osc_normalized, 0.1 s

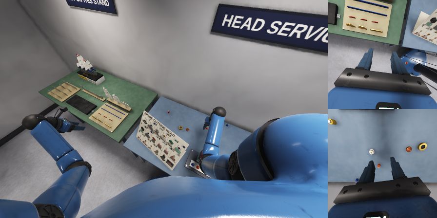R 400 -450 955, 0 0 -100, 52 85 0, 45. L 565 444 1096, 32 -28 -90, -68 -74 0, 51. Base. Camera 102 -18 1745, 58 -14 -80, -24 -97 0

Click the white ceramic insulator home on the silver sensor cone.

[-0.012, -0.017, -0.014, 0.015, 0.042, 0.094, 0.04, 0.000, 0.000, 0.000, 0.000, 0.000, 0.000, -0.09, 0.000, 0.000, 0.000]
